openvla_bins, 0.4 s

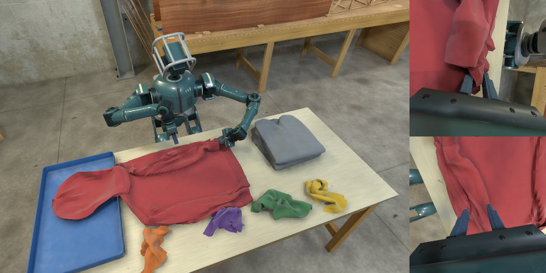R -158 13 1318, 17 73 67, 29 61 -74, 40. L 94 28 1552, -50 21 84, -13 -98 16, 20. Base. Camera 1938, 0 -71 -70

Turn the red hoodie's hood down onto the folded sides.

128 128 128 128 128 128 94 146 126 126 128 128 128 48 128 128 128
